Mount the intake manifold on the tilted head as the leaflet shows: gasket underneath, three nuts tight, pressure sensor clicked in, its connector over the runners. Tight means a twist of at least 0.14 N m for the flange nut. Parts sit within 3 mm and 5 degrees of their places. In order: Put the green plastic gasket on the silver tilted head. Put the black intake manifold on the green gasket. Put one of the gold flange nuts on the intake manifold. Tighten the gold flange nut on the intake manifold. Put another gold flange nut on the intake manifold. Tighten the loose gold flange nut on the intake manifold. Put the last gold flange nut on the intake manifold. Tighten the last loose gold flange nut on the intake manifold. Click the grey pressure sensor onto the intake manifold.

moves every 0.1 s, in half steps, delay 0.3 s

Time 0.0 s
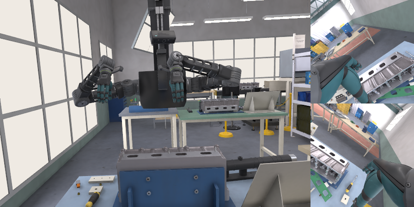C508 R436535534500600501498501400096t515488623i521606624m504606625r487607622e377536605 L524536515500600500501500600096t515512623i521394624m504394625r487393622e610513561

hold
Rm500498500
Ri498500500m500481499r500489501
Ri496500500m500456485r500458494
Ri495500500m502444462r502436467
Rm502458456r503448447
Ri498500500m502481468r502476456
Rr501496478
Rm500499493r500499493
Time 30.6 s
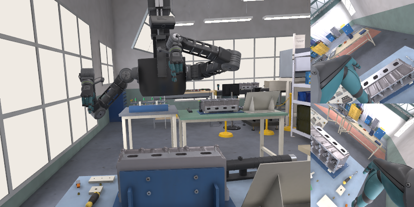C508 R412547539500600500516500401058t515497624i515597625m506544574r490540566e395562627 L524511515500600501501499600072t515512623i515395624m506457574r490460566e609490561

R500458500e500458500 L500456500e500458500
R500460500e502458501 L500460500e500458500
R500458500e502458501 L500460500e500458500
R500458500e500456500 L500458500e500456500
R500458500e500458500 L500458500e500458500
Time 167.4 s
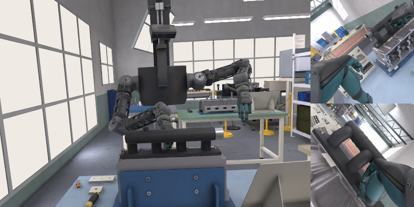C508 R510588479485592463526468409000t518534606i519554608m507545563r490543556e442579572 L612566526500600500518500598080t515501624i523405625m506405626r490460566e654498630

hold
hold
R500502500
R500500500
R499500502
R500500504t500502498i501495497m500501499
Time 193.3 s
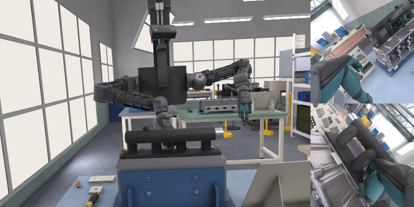C508 R510590482480596483534491407006t518533606i518564609m506543574r489540567e427526548 L612566526500600500518500598080t515501624i523405625m506405626r490460566e654498630

R515494495485488457500i500499500e453518515
R518498505510480447500e436520523
R526498504519478444500t502501500i500501500e443518523
R522502510529484459500t505501500e463516517
R515506517545492489500r499500499e496506502
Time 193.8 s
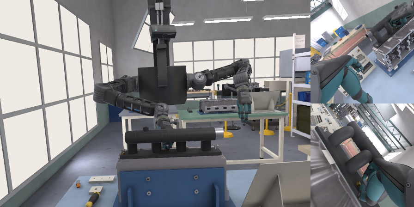C508 R510588478487590459533465412005t514532607i518560608m506543574r490540566e427527549 L611566526500600500518500598080t515501624i523405625m506405626r490460566e654498630

R504510519549500517500t508502499e525502490
R489506510524504537500t502501499e540484483
R479502499495506552500t499500500
R477498492481506559500r500500501
R471498489477506554500
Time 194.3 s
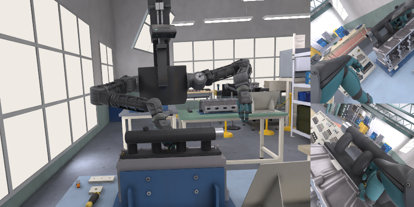C508 R513590482501599488534489407004t519533607i518561608m506543574r490540566e421529551 L612566526500600500518500598080t515501624i523405625m506405626r490460566e654498630

R486496489472504529500i500496499
R498496489471502505500r501500500
R500496493482500495500i500499500
hold
hold
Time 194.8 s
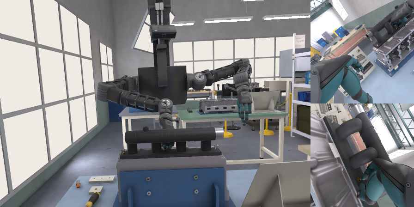C508 R507589479466590471534483408004t517533607i518561608m506543574r489540566e432525547 L612566526500600500518500598080t515501624i523405625m506405626r490460566e654498630

hold
R500498493486500496500e500500500
R504494486475500487500
R510496495487492468500
R516500505506484454500
